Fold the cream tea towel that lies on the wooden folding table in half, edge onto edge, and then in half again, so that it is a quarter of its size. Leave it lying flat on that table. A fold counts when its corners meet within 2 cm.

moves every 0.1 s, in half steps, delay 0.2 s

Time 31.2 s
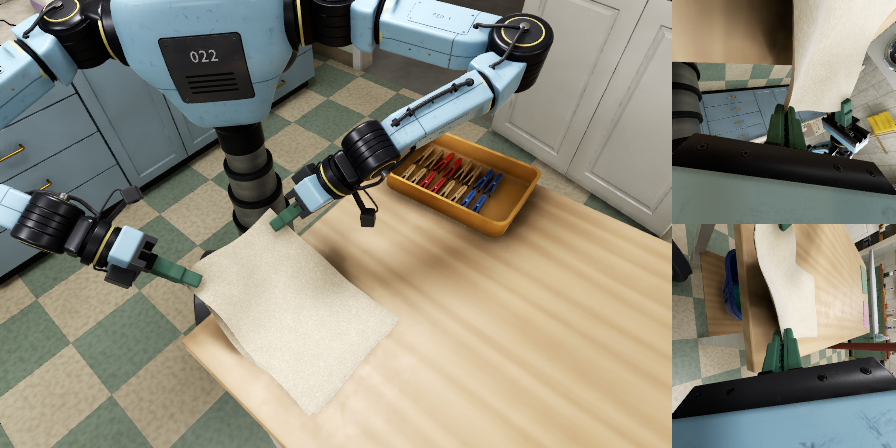C550 R437638341576565494559427465003e329599378 L465638370421560490470448420003e568593420

R510412493519500522500 L505418497514494529500
R510412493518500518500 L505416496512494525500
R508412494514500515500 L505416496510494522500
R508416494511498514500 L505418496509494518500
R506424495510498511500e539448488 L503424496506496513500
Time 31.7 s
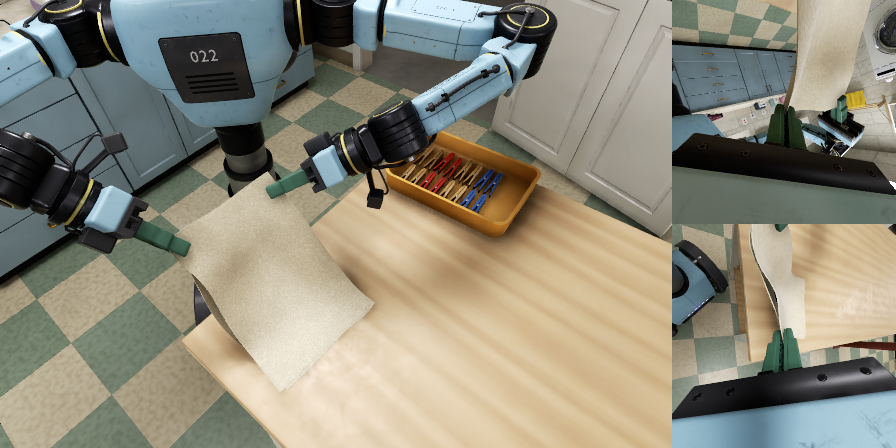C550 R440614339562578506571447454003e341583370 L467615369409540491487452413003e570591426

R505432496506500508500e529452495 L503432496505496511500
R503442496504502505500 L501442497
R502450499504500503500 L502450499503498505500
R501456497 L501456497
R502464499501500502500 L500464500
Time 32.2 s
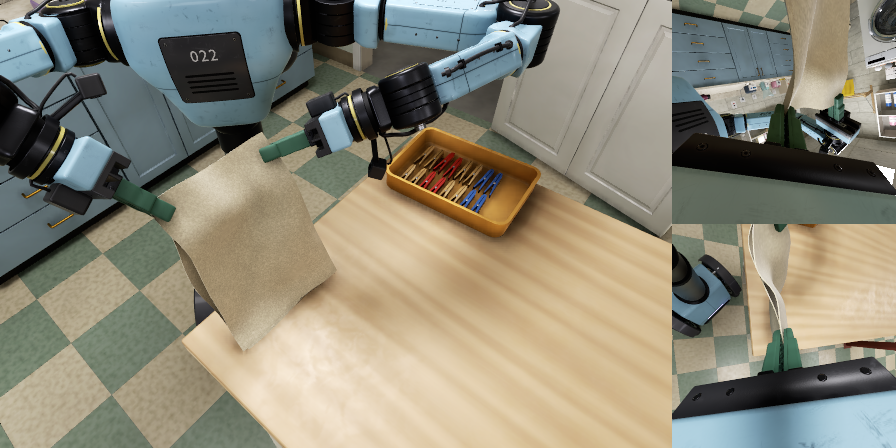C550 R441598338557581511575454451003e347573369 L467599369406533490494454411003e571589428

R500478500 L498480501
hold
hold
hold
hold
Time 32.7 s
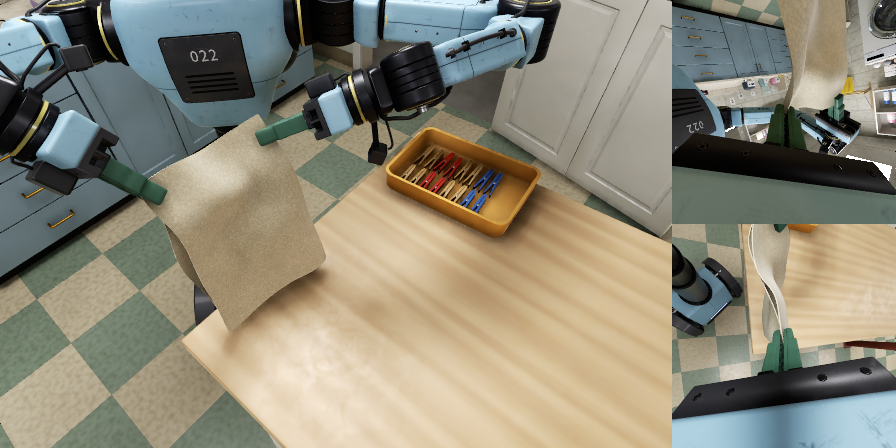C550 R441591338556582512575455451003e350569369 L467592368406532490495455411003e571587427

hold
hold
hold
hold
hold
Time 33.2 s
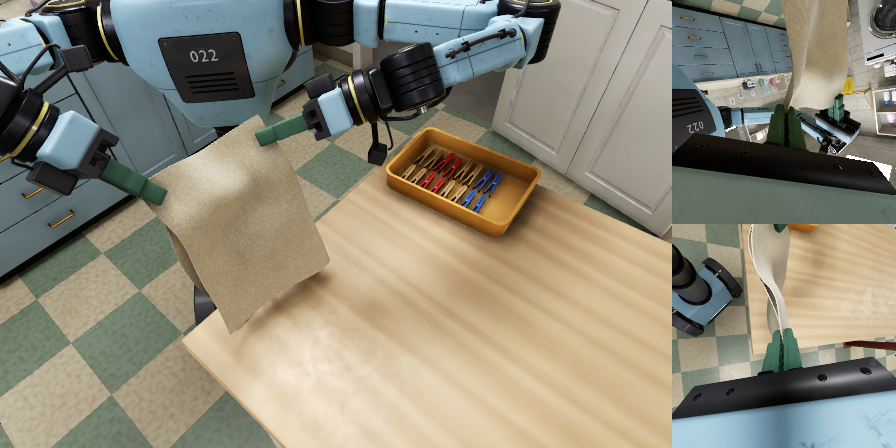C550 R441591338556582512575455451003e350569369 L467593368406532490494455411003e571587427

hold
hold
hold
hold
hold
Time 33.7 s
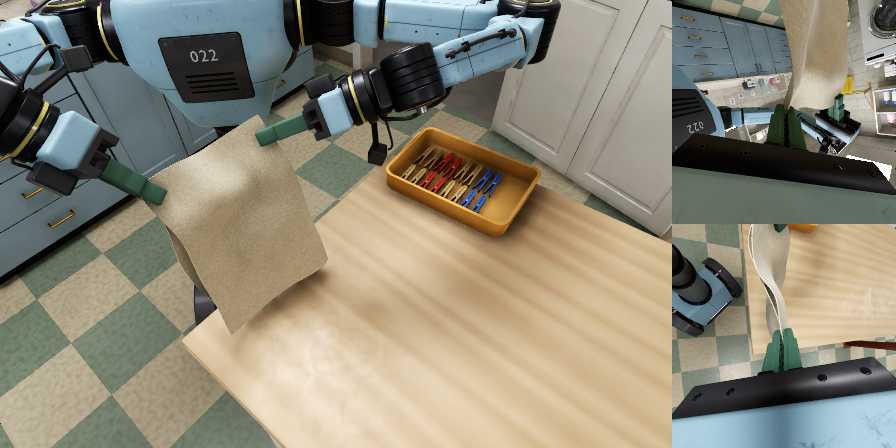C550 R441591338556582512575455451003e350569369 L467593368406532490494455411003e571587427

hold
hold
hold
hold
hold
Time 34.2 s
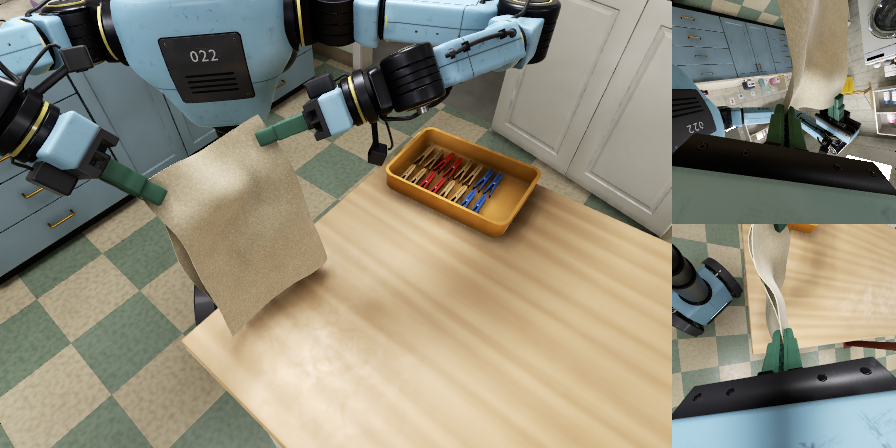C550 R441591338556582512575455451003e350569369 L467593368406532490494455411003e571587427

hold
hold
hold
hold
hold
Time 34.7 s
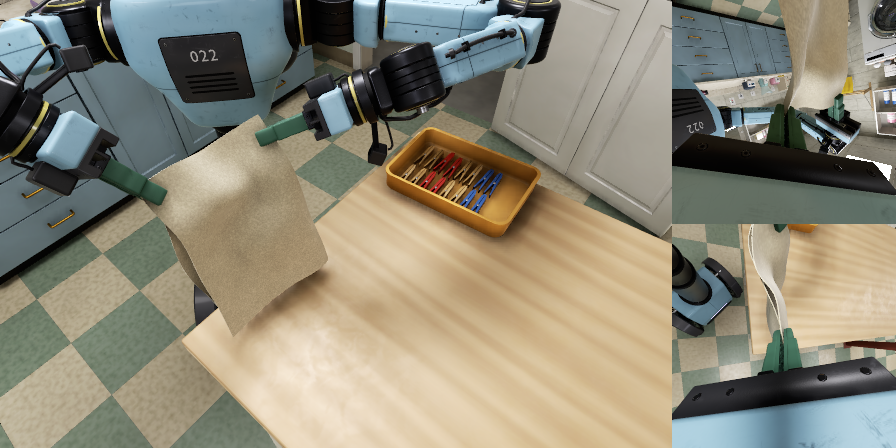C550 R441591338556582512575455451003e350569369 L467593368406532490494455411003e571587427

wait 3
R502500499504500505500 L502500499511498513500
R502500499507500510500 L502500499518496524500
R505500497510500511500 L505502496522496527500
R506502495509500509500 L506502495522496527500
R509506491509500509500 L509504491521498525500e502534508
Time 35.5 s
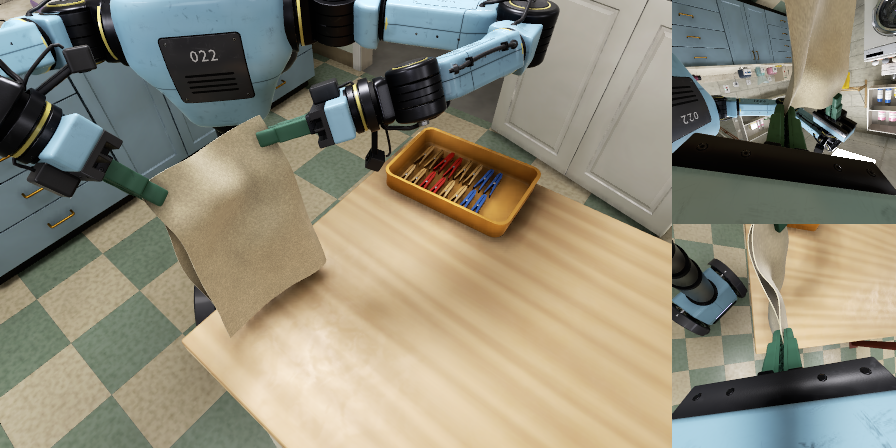C550 R441591338552584515577461450003e352568368 L468593368403522490501462407003e571589428

R514508489507500510500 L514508487518498524500e495556504
R524516480506500508500 L524516480517496521500e495558509
R533524471504500505500 L534524470512496516500e493554508
R539534466 L539532466507498510500e489550501
R540536463497500499500 L540538463501498502500e491540500
